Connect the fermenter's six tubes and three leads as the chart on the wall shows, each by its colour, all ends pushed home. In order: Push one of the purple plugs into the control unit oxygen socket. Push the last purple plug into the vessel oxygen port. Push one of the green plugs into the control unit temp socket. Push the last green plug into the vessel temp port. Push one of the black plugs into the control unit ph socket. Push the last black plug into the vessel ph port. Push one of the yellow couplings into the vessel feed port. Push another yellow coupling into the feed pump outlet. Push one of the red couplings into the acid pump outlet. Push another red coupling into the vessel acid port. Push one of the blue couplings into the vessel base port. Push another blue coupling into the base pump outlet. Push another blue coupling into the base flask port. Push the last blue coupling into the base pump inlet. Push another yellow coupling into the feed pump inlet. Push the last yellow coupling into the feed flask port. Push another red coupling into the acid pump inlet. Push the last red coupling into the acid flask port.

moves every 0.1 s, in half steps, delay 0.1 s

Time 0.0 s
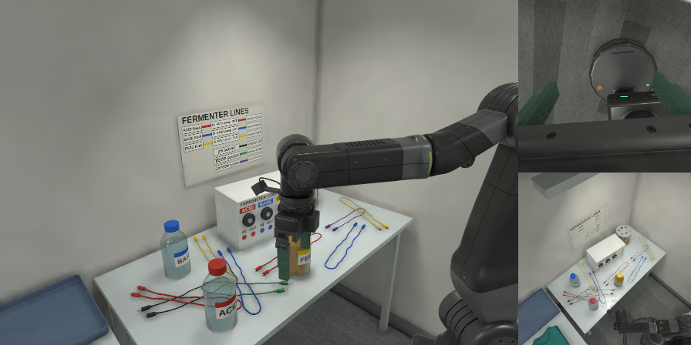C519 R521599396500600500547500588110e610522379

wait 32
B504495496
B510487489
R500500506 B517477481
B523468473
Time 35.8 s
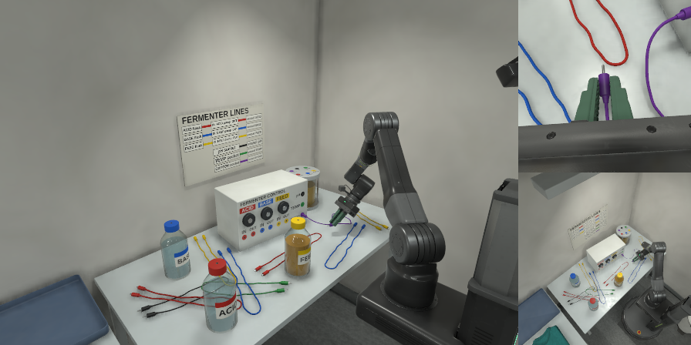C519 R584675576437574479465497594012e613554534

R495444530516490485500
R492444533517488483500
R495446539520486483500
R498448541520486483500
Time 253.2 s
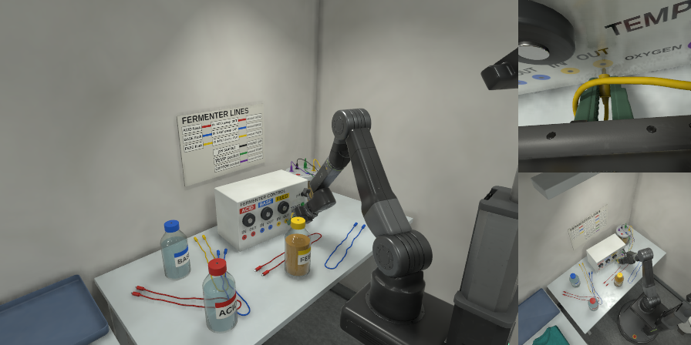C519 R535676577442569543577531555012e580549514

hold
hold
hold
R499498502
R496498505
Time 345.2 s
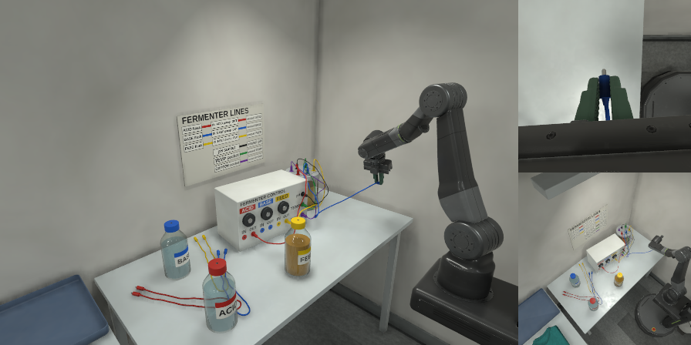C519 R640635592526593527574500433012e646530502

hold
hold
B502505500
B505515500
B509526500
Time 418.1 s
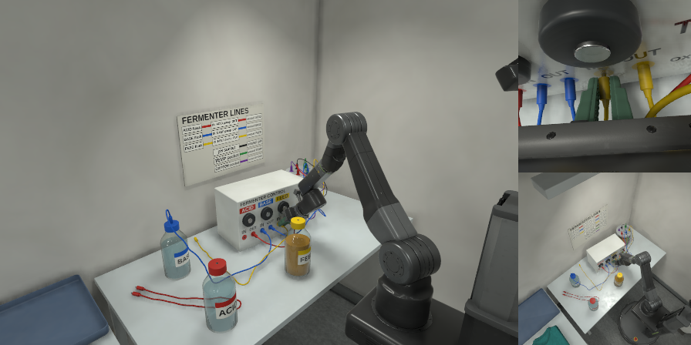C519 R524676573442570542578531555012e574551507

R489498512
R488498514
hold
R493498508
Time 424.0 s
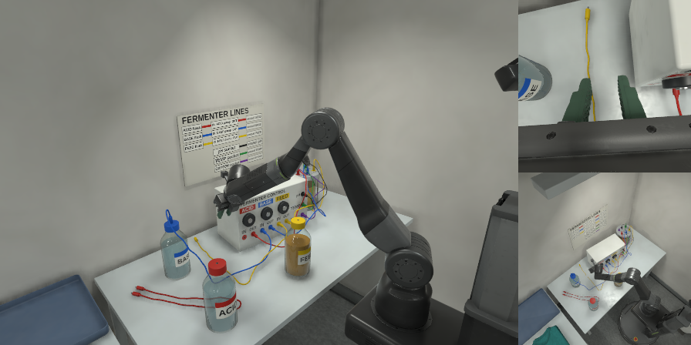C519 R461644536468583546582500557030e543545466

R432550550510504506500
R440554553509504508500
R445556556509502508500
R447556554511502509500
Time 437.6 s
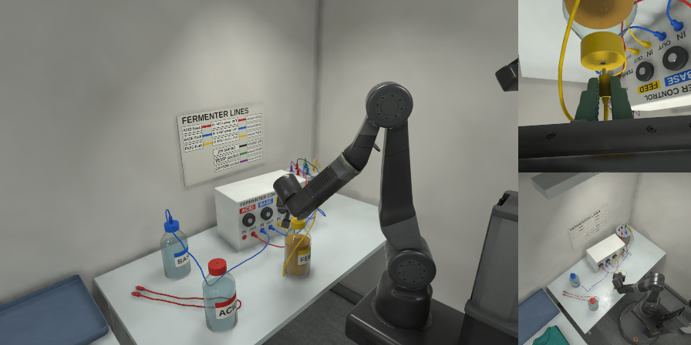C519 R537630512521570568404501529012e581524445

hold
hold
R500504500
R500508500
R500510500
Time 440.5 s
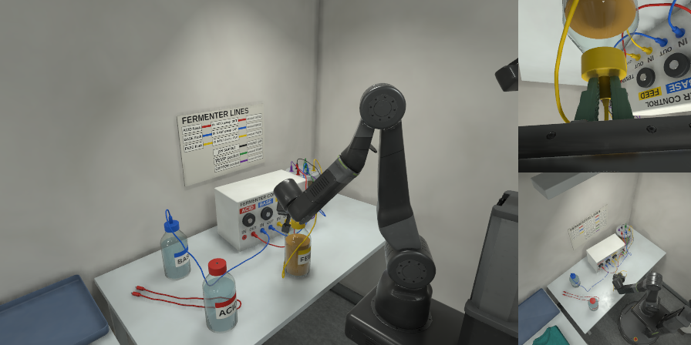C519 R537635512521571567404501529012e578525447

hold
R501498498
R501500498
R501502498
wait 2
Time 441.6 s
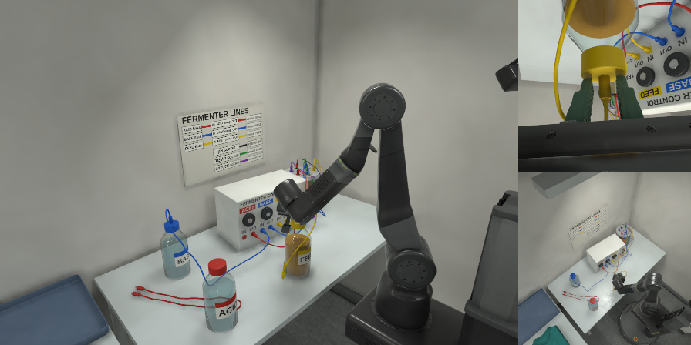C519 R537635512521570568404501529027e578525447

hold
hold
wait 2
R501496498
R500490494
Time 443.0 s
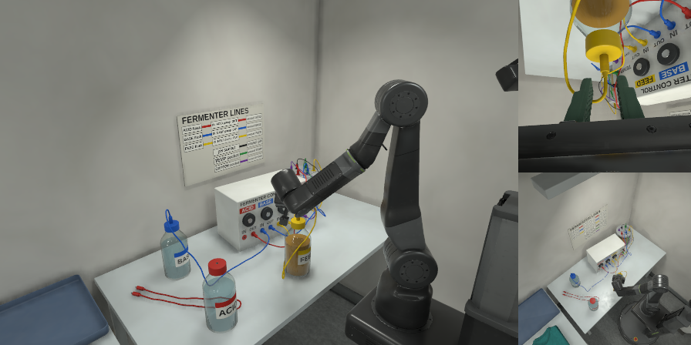C519 R534622503521570568404501529027e588523441

R496484489
R500488494
hold
hold
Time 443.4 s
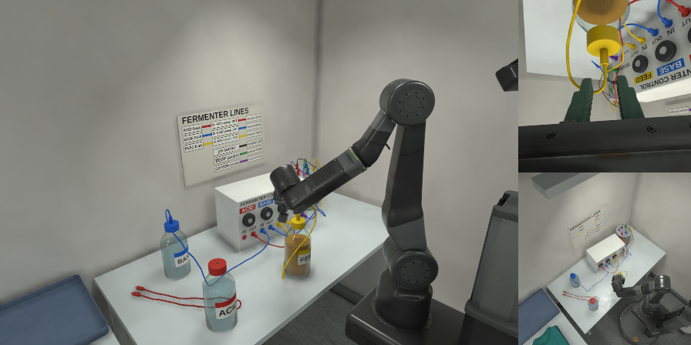C519 R534619502521570568404501529027e590522441

hold
B500502500
B499507500
B498515500
B498523500
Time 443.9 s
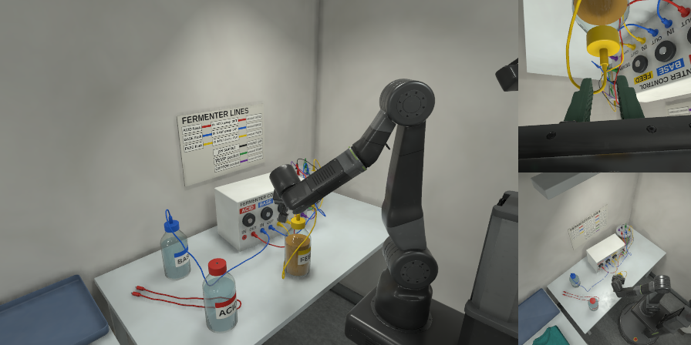C519 R533619500521570568404501529027e587522438

B497530500
B496537500
B495544500
B495550500
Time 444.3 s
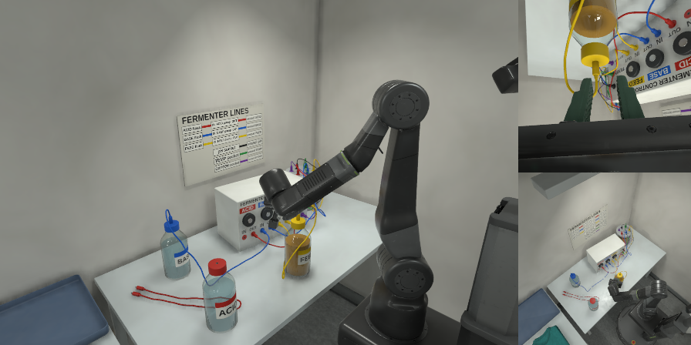C519 R523619489521570568404501529027e577522426

B494555500
B494559500
B493563500
B493566500
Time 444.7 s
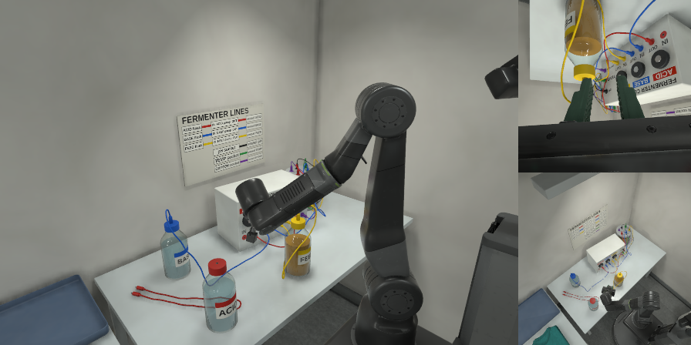C519 R506619470521570568404501529027e560522406

B493568500
B493569500
B493569500
B493568500
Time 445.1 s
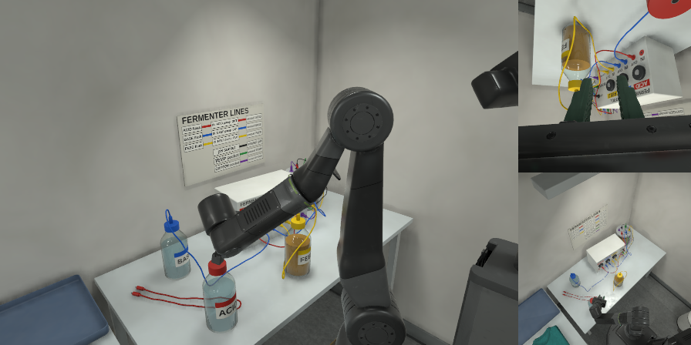C519 R486619447521570568404501529027e539522383

B493567500
B493565500
B493561500
B494557501
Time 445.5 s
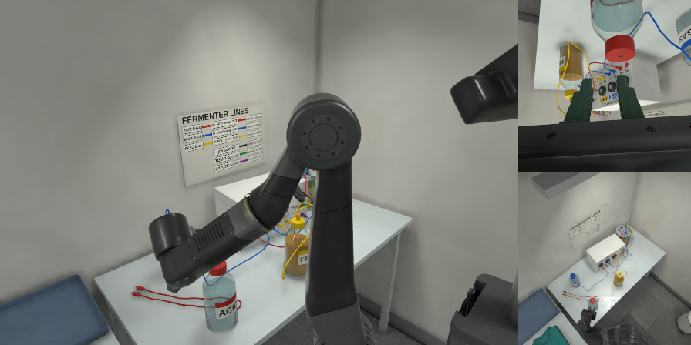C519 R466619425521570568404501529027e520522361

B495552501
B495547500
B495541500
B496534500
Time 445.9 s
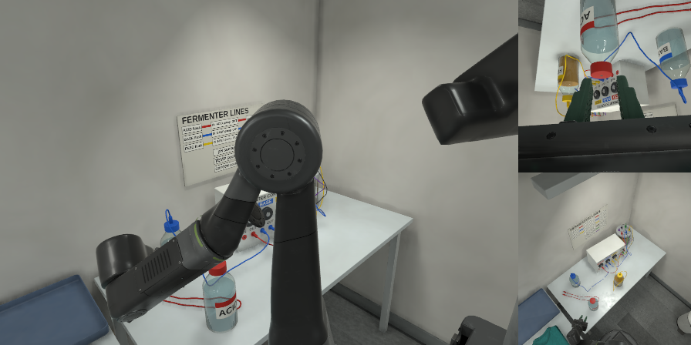C519 R451619408521570568404501529027e506522345

B497527500
B498519500
B499512500
hold
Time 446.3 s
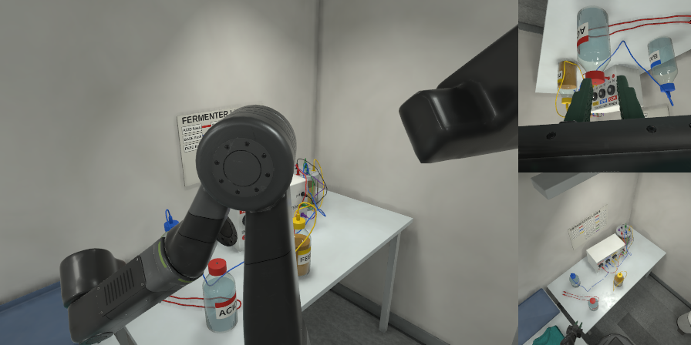C519 R444619399521570568404501529027e500522338

hold
hold
hold
R500500500500500500495
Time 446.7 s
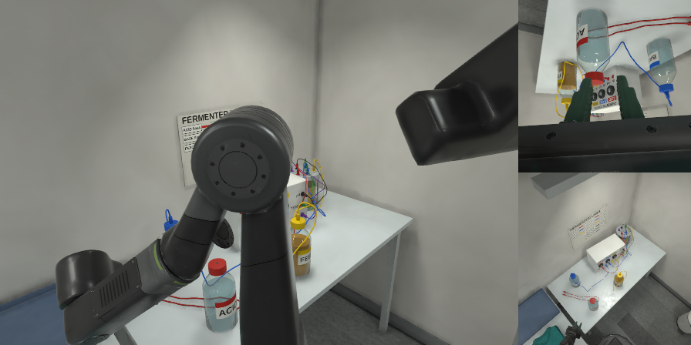C519 R444619399521570568404501529027e500522338

R499504504497502503500
R495508509493506505500
R488514514491510508500
R483522520485512511500
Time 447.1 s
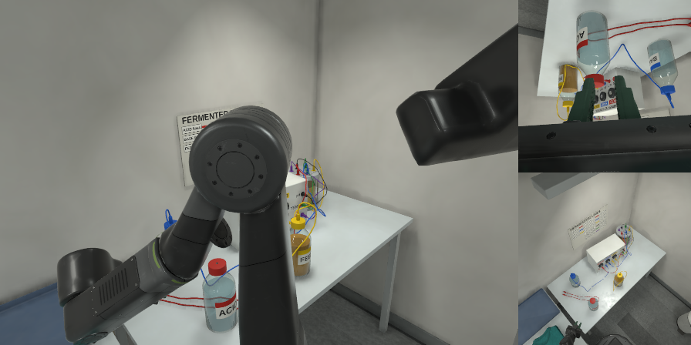C519 R443621400522573565405499532022e498523339

R478530526480516514500
R472532529480520517500
R471534527480520517500
R472534529477520517500
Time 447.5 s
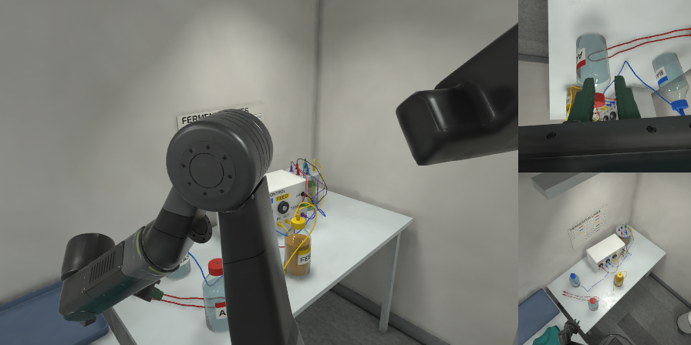C519 R438628406521584551411495545022e490525344

R472532529478520518500
R472530532478520518500
R472530534480522520500
R471530539483522520500
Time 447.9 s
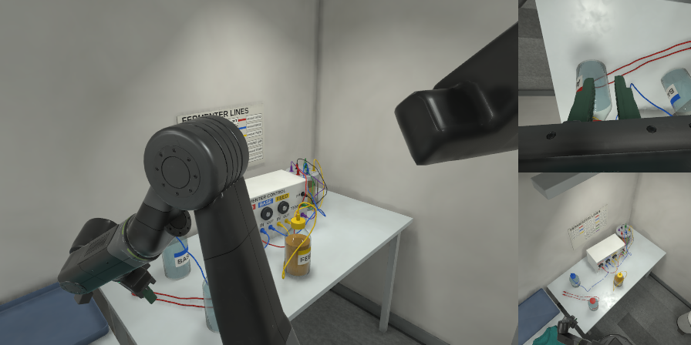C519 R431635413515593532420492560022e482528351

R471530541486522522500
R471530541486522522500
R473530543486522522500
R473530543486522522500
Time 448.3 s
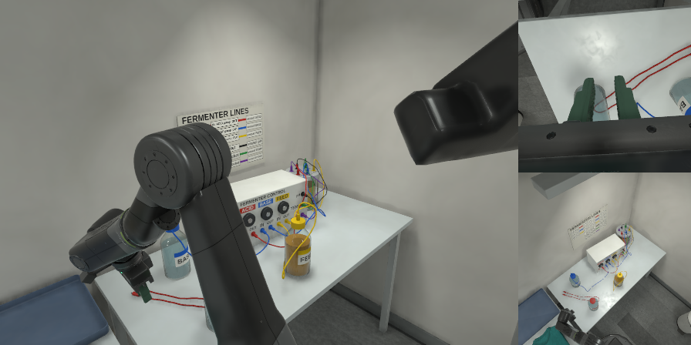C519 R424642422504598519434488574022e476532361

R472530544486522522500
R470530546487524523500
R471530549489524525500
R472528550490524523500
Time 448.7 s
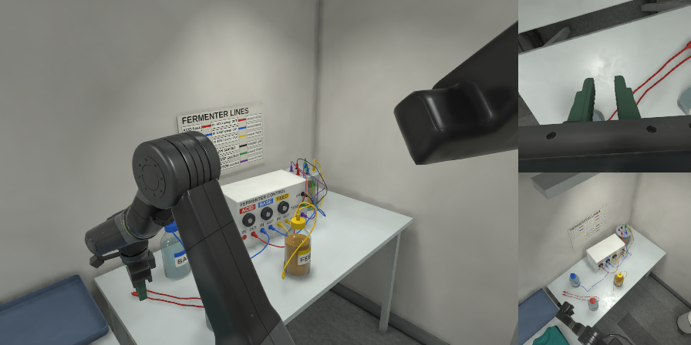C519 R417649433489599509450487586022e471537371

R474528551491524522500
R472528553493524523500
R472528553493526523500
R474526554493526523500
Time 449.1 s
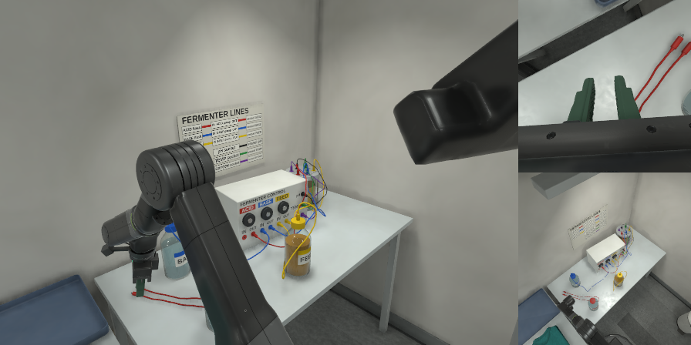C519 R411656445474596506470486594022e467544381

R475526553493526523500
R476526551496526523500
R475524553496526523500
R475524555496526523500
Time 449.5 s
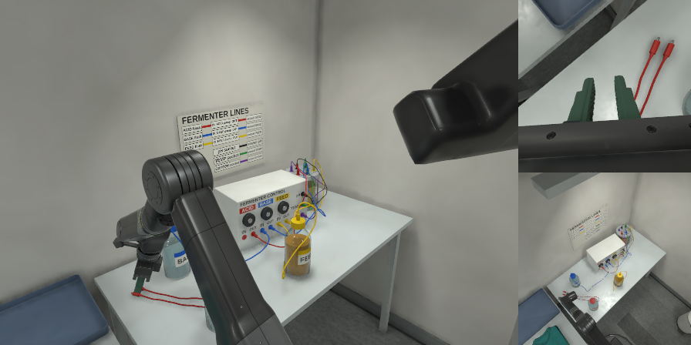C519 R405662456459591508492488599022e465551391

R480524559496526523500
R484522563497526521500
R487520560497528521500
R488522556497528521500
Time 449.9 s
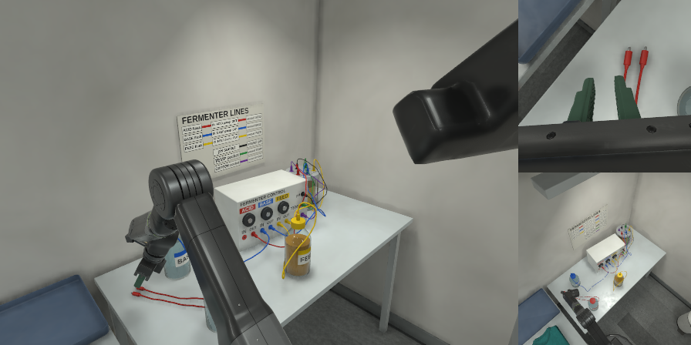C519 R400668470447583515514492599022e464558400

R489522549498528520500
R490520545500528518500
R492518536500526518500
R495516530500522516500
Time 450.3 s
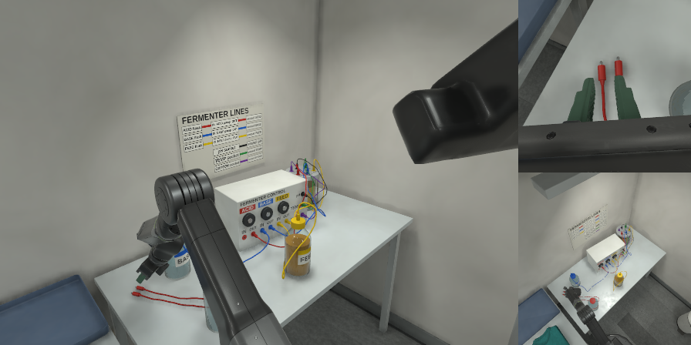C519 R397673481439575526536497593022e463565406

R497508521499516510500
R498504511500510506500
R499500504
hold
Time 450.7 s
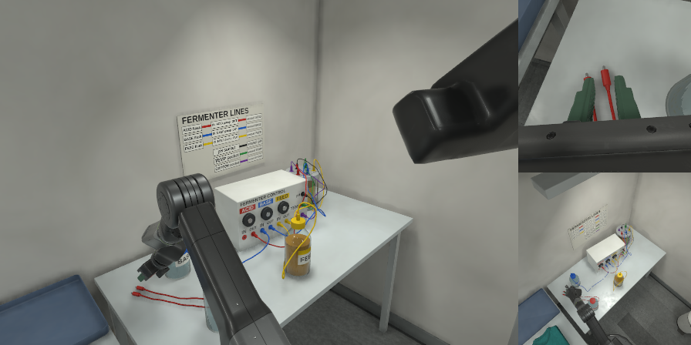C519 R396675486437571532546500589022e463567407

hold
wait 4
R500496497
R498496496
hold
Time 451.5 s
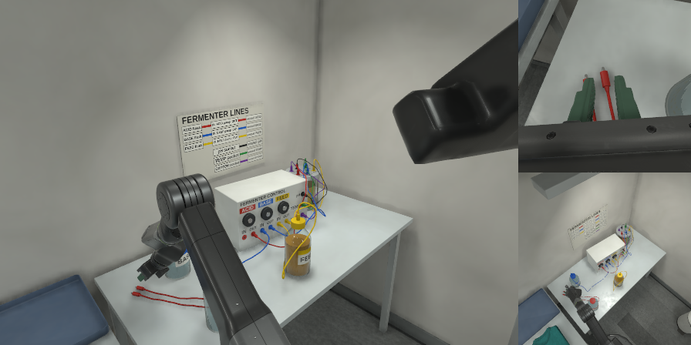C519 R396675486437571532546500589022e463567407

hold
hold
R500504500
R496512502
R490524505500498503500
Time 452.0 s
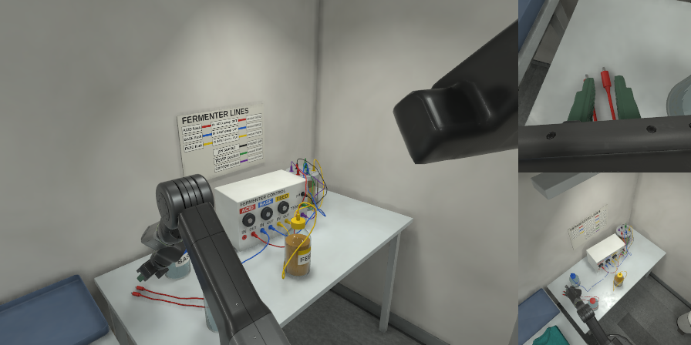C519 R396676486437571532546500589022e462568408

R488532505500496503500
R489540506500496500500
R486540507500494500500
R488534505
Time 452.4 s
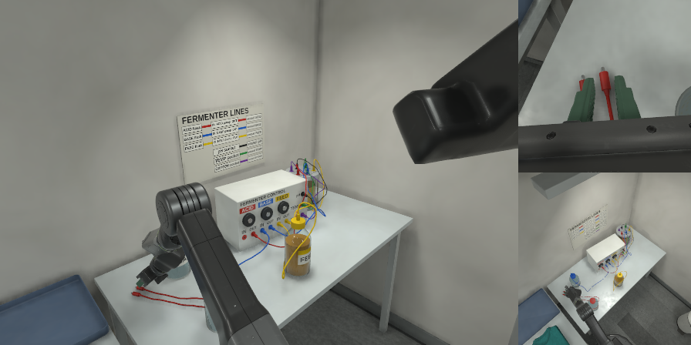C519 R393685488436571530543501591022e460575412

R489526504
R490518502
R493512502
R496506502
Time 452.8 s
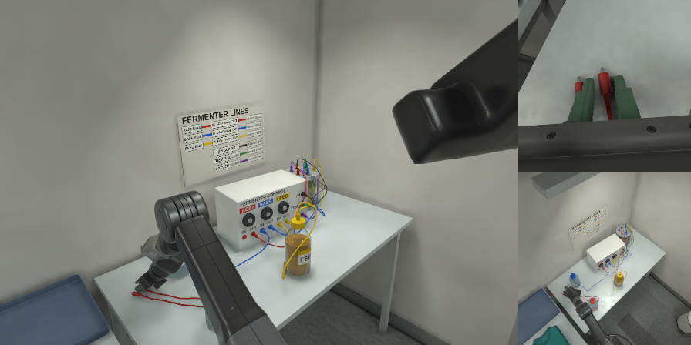C519 R390690489435570529542501591022e458580413

R497502500
hold
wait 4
R501500498502498501478
hold
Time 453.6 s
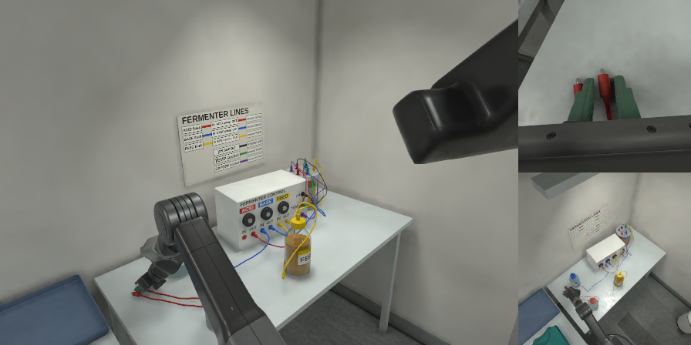C519 R390690489435570529542501591022e458581414

R501500498500500500500
hold
hold
hold
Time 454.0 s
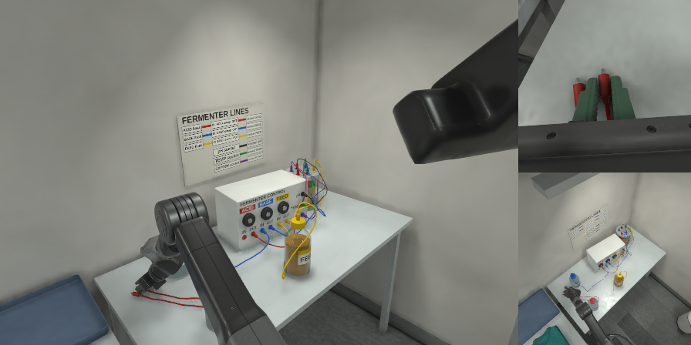C519 R390690489435570529542500591012e458581414

hold
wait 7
R501494496
R504486495
R509472492
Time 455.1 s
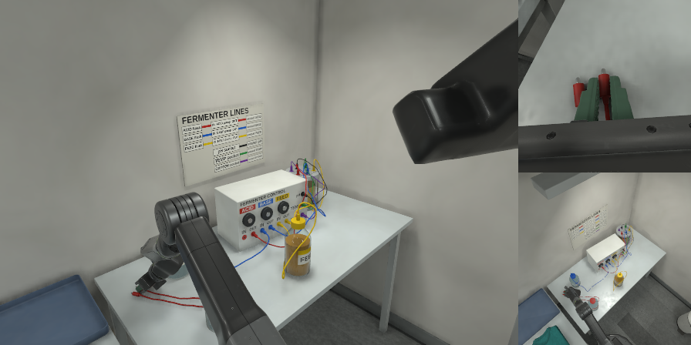C519 R390690489435570529542501591012e458580413

R515462486500502497500
R518444479
R522428472498502496500
R526418467497504495500
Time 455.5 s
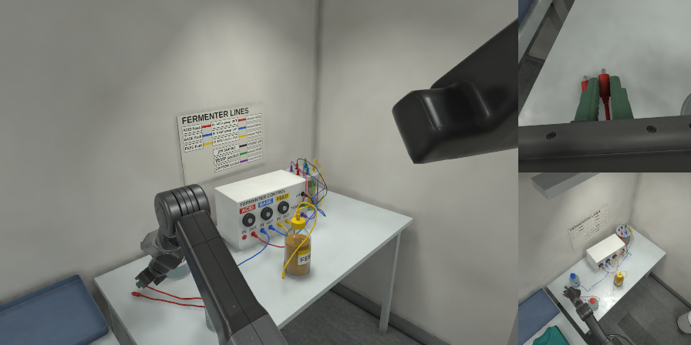C519 R393680485436571530543500590012e462569408

R529414464498506493500
R533414468498506493500
R537416474497508495500
R543420479497508495500
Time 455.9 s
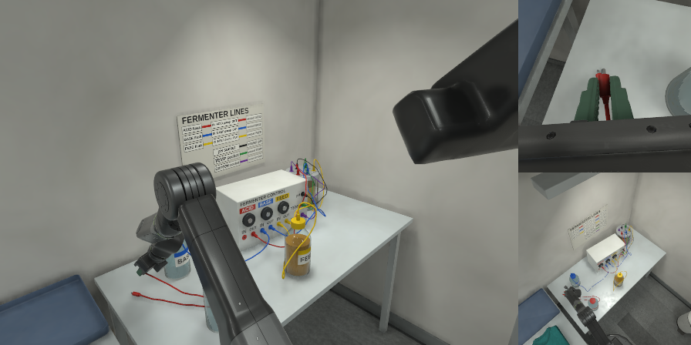C519 R400661478441574531547500588012e468553396

R547420486497508495500
R550420491497508495500
R551422494497510495500
R552428501498510493500
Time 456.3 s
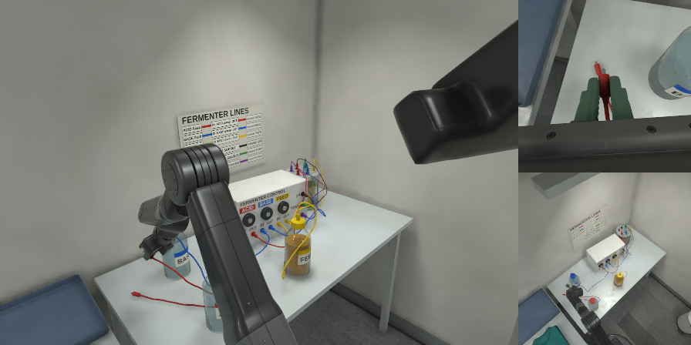C519 R411644476446577533552500585012e477542387

R560434508498512493500
R568444520498514493500
R573452527500514494500
R576464535500514494500
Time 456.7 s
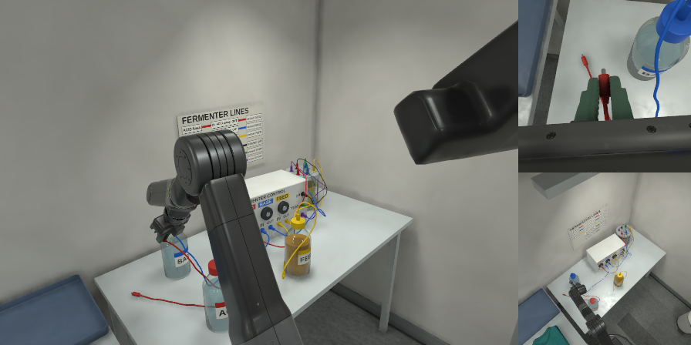C519 R425630479453580537560498580012e485537382

R576472540501512493500
R578484547502512494500
R580494552504512495500
R579502559504510498500
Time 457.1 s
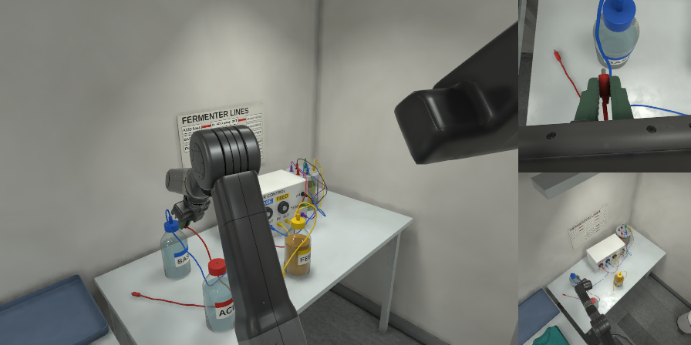C519 R442625489460582542567495574012e490536385

R576508562504510498500
R572514563507510498500
R566520561507510498500
R562530557507508498500
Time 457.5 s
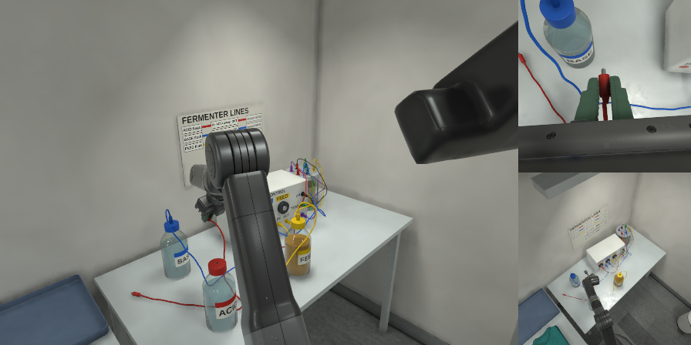C519 R458628503465581547573492568012e494541394

R559542554508506499500
R557550553508506499500
R557556550508506499500
R556560549510506501500
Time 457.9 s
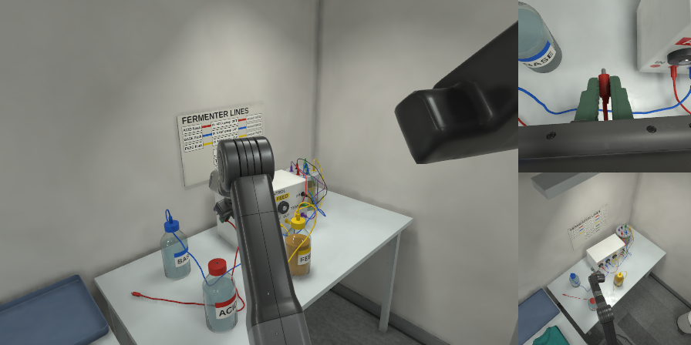C519 R471638516467578553576488564012e497548405

R553562546510506504500
R548566542510506504500
R545570537510506504500
R538574533510504504500
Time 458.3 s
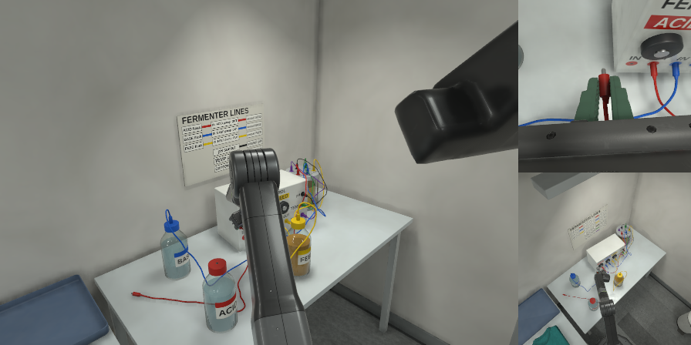C519 R483653526468573560579485560012e501558416

R530570532510504504500
R525562532507504501500
R517552529504502501500
R510544522
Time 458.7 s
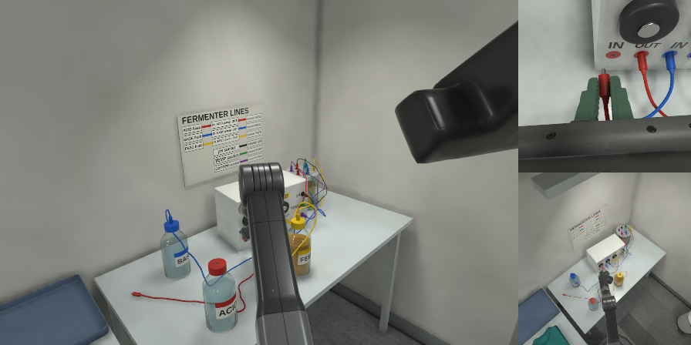C519 R489669534469569565581483557012e504569425

R507534517
R504522511
R502512507
hold
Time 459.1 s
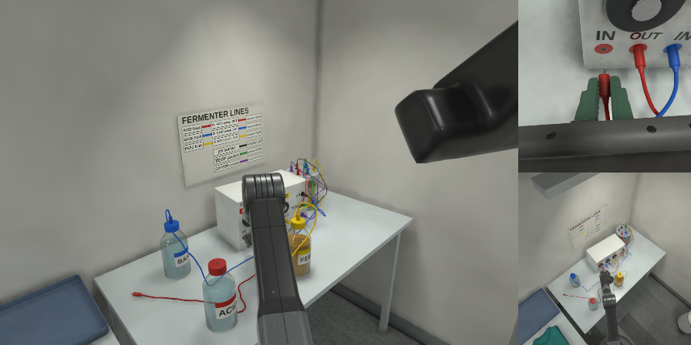C519 R490676538468569565581483557012e504575429

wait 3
R500498497
hold
hold
R495496503
R492496509
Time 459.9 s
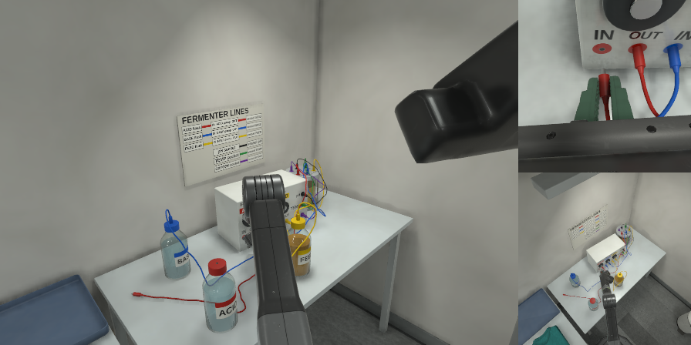C519 R490676539468569565581483557012e504575429

R491496511
R491494511
R491496511
R491496511
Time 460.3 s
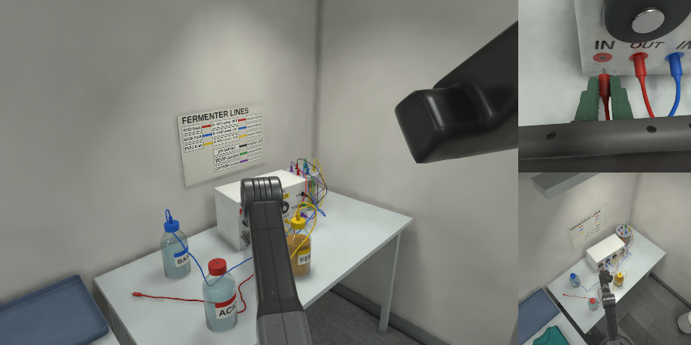C519 R488676542468569565581484557012e503577430

hold
hold
hold
R501498498
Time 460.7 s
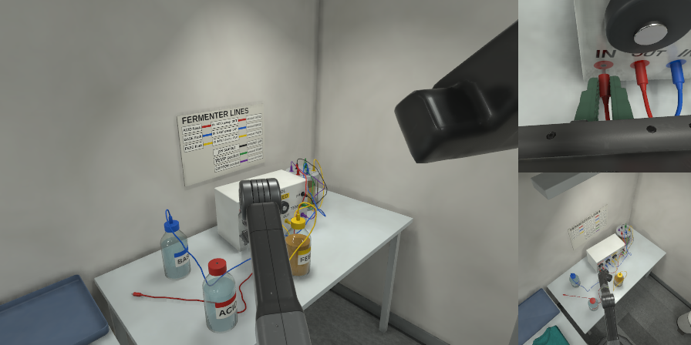C519 R487676543468569565581483557012e502578430

hold
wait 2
R497496500
R496494502
R495496503
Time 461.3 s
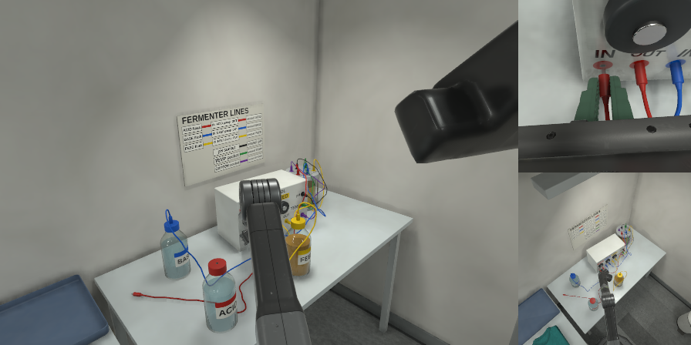C519 R487676543468569565581483557012e502578430

R495496506
R495496506
R493496505
hold
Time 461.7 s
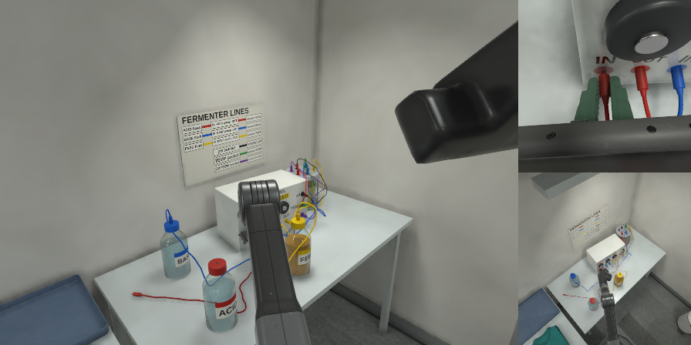C519 R486676544468569565581484557012e501579431

hold
hold
R495496506
R492496512
R491496513
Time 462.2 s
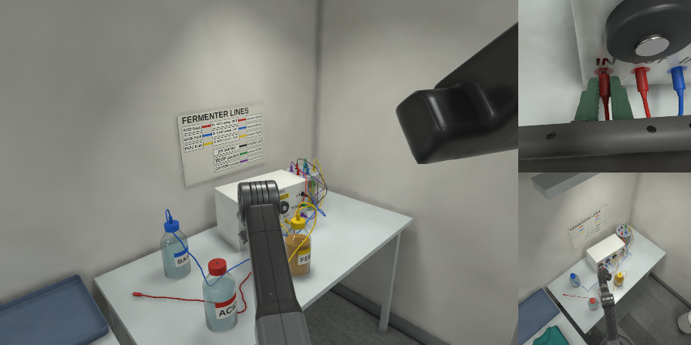C519 R486676545469570565581484557012e501580431

R491494513
R492494509
hold
hold
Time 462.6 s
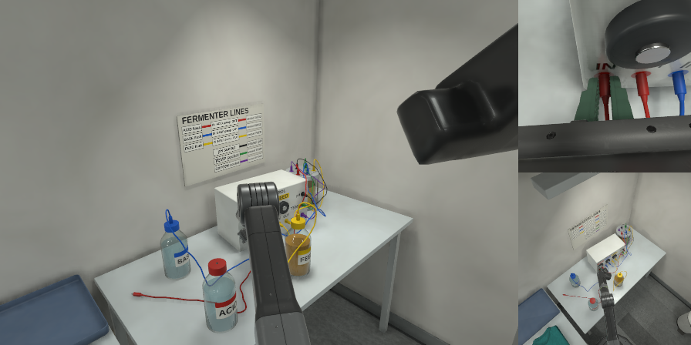C519 R485676546469570564581484557012e501581431

hold
hold
R491494511
R489494512
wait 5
